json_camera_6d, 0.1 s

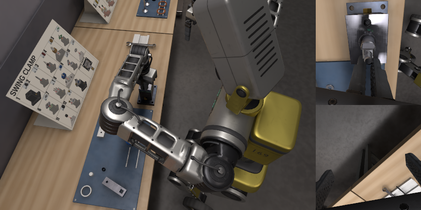R 167 -332 954, 2 50 86, -65 66 -37, 110. L -60 -80 958, 3 50 86, 92 32 -22, 9. Base. Camera 898, -2 -50 -87
{"right": {"position": [0.167, -0.332, 0.954], "rotation": [0.758, 0.554, -0.343, -0.651, 0.664, -0.367], "gripper": 0.110}, "left": {"position": [-0.060, -0.080, 0.958], "rotation": [0.390, -0.802, 0.453, 0.920, 0.324, -0.219], "gripper": 0.009}, "base": [0.000, 0.000, 0.000]}

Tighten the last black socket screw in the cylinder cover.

{"right": {"position": [0.167, -0.332, 0.954], "rotation": [0.758, 0.554, -0.344, -0.651, 0.664, -0.367], "gripper": 0.110}, "left": {"position": [-0.063, -0.082, 0.958], "rotation": [0.765, -0.570, 0.301, 0.644, 0.655, -0.396], "gripper": 0.000}, "base": [0.000, 0.000, 0.000]}
